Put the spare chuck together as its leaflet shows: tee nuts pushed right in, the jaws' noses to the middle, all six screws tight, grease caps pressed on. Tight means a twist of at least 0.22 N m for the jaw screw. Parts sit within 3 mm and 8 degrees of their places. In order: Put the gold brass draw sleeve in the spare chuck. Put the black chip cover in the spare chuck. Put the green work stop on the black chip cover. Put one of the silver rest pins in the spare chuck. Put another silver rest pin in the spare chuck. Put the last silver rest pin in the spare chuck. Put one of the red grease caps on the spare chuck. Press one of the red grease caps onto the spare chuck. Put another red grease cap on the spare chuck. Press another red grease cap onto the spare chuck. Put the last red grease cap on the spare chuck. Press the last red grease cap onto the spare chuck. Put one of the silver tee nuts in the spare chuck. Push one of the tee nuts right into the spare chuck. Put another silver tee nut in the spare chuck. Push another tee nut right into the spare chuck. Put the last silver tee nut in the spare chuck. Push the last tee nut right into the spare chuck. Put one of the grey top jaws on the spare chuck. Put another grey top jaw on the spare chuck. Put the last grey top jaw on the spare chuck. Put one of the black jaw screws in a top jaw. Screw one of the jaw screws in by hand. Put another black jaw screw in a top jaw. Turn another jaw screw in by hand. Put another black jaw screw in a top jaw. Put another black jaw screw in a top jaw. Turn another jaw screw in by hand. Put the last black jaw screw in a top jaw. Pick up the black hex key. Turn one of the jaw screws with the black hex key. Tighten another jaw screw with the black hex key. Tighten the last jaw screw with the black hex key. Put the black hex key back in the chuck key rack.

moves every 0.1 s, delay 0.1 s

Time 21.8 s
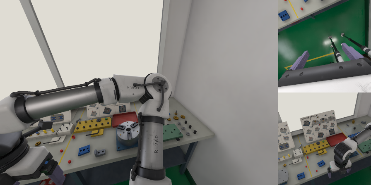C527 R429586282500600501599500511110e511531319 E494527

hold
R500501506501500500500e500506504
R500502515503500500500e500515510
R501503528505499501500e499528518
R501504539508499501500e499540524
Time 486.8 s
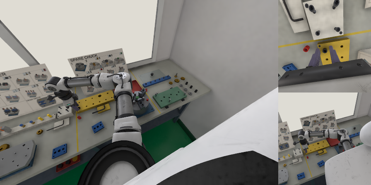C549 R389644343500600500452500588031e479579339 E474549

R500504499
R500502500500500500505
R500501500
R500500500500500500474
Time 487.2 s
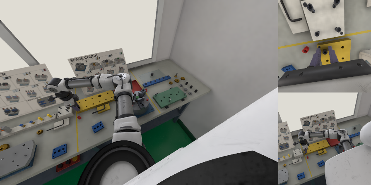C549 R389645343499600500453500588026e479580339 E474549

hold
hold
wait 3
R500498500
R500495500
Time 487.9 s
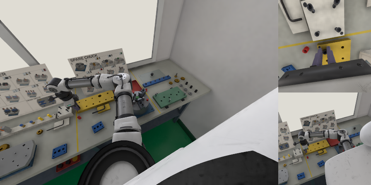C549 R389645343499600500453500588016e479580339 E474549

R500488500
R500482500
R501476500e502486500
R505474501500499500500
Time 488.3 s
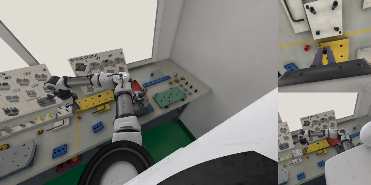C549 R389640343499600500453500588016e480577339 E474549

R514473503
R524476504500498500500
R533476505499497500500e533486501
R539477506499497500500
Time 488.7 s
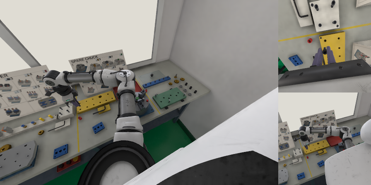C549 R396631344499600500451500587016e489573340 E474549

R541478507500497499500
R541477507500497499500
R542479507500496499500e539489495
R543481507500496500500
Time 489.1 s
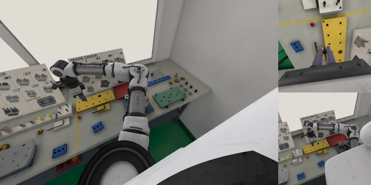C549 R413619347499600500447500585016e506567338 E474549

R544485506500496500500
R545490505499496500500e541497488
R546493504499495499500
R546494504500495499500
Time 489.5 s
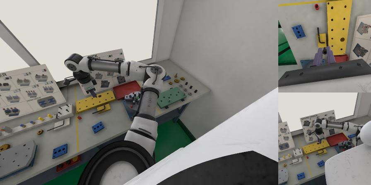C549 R432613349499600500442500581016e523565333 E474549

R546494504500495500500e540501483
R547495505500495500500
R547495505500495500500
R547495504500495499500e536502477
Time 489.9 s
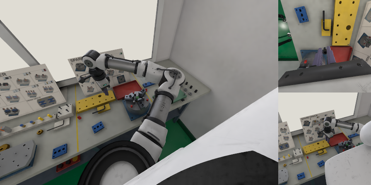C549 R451612351499600500436499576016e540567325 E474549

R547494504499495499500
R546495505499495499500e532492473
R539500504500495500500e528486473
R531506503500496500500
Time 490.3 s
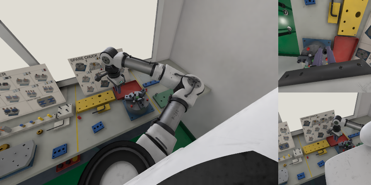C549 R471608352499600499430500572016e553564314 E474549

R518515501
R507522501e506510495
R501519501
R500512500
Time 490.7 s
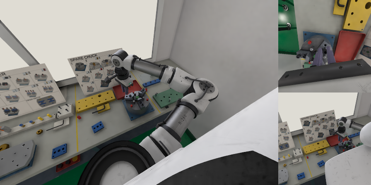C549 R477614353499600499428500570016e557566311 E474549

R500505500
hold
hold
hold
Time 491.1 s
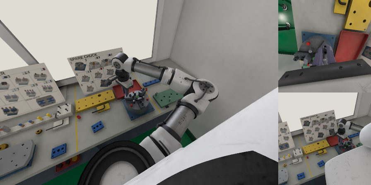C549 R477616353499600499428500570016e557566311 E474549

R499500500
hold
R499502500
R499504500
R499505500
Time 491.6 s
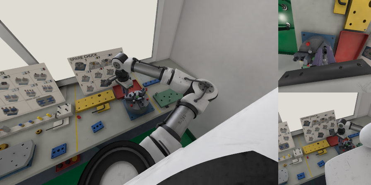C549 R477617353499600499428500570016e557567311 E474549

R500505500
hold
hold
hold
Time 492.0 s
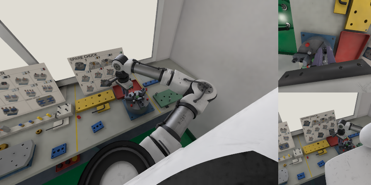C549 R477618353499600499428500570016e557568311 E474549

R500503500
R500506500
R500507500
R500507500
R500505500
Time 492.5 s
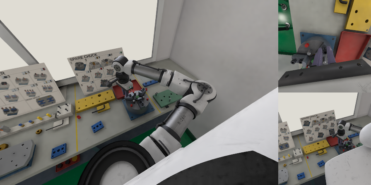C549 R477621353499600499428500570016e557569311 E474549

R500504500500501500500
R500502500500508500500
R500502500500516500500
R500502501500519500500e500496500
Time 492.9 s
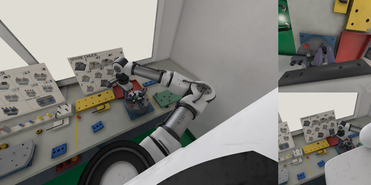C549 R477622353499600499434500575015e557569311 E474549

R500502501500520500500
R500502501500521500500
R500502501500521500500
R500502501499520500500e499497500
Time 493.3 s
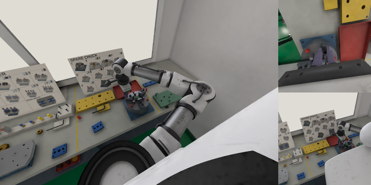C549 R476623354499600500458499591015e557569312 E474549

R500502501499520500500
R500502501500520500500
R501502501500520500500
R501502501500520500500
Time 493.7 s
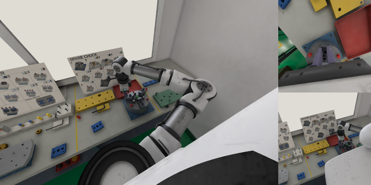C549 R476621354499600500485500599015e557567312 E474549

R501502501499521500500e499495500
R501502501499521500500
R501502501500520500500
R501502501500520500500
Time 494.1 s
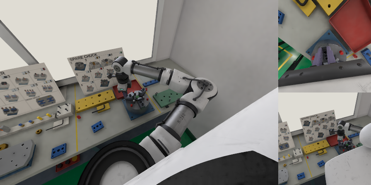C549 R476621355499600500515500599015e556565311 E474549

R501502501500520500500
R501502501499520500500
R501501501499520500500e500495500
R501501501500521500500
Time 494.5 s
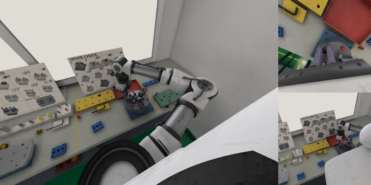C549 R476621356499600500542500591015e556564312 E474549

R501501501500521500500
R501501501500520500500
R501501501500520500500
R501501501500520500500e500495499
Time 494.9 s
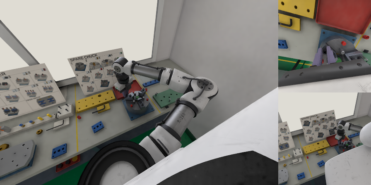C549 R477622356499600501566500575015e556564311 E474549

R502501501500519500500
R501501501500512500500
hold
hold
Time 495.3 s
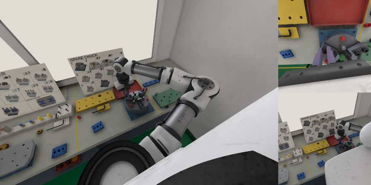C549 R477622357499600501581500559015e556563311 E474549

R501498500
R501496500
R501496500
hold
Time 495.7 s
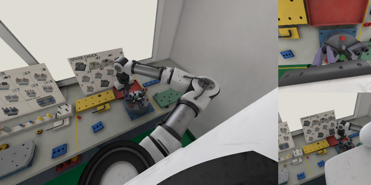C549 R477622356499600501581501559015e557563311 E474549

hold
R500496500500500500515
R500496500500500500508
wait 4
R500499500
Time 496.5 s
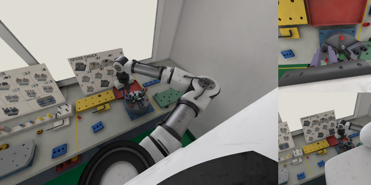C549 R477621357499600501581500559023e556563311 E474549

R500495500
R500489500
R500484500
R500480500e498488498
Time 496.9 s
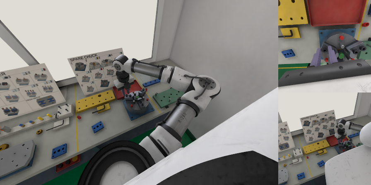C549 R477618357499600501581500559023e556561311 E474549

R500478499
R500482499
R500491500
hold
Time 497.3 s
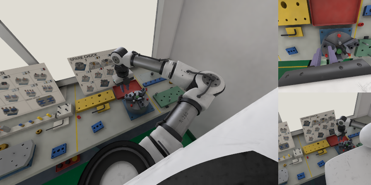C549 R477609356499600501581500559023e556557310 E474549

R500500500
hold
B497502500
B487509500
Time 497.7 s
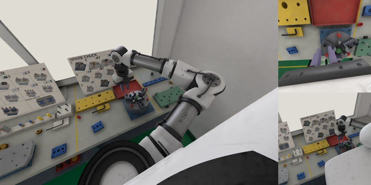C549 R477609356499600501581500559023e556556310 E474549

B474518500
B462526500
B455530500
B453531500
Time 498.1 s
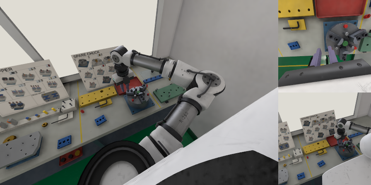C549 R477609356499600501581500559023e556557310 E474549

B457529500
B465523500
B478515500
B491506500
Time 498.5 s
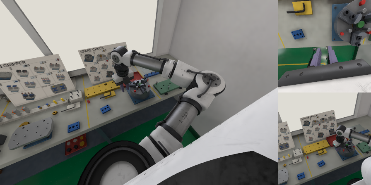C548 R477609357499600501581500559023e556557311 E474549

hold
hold
hold
hold
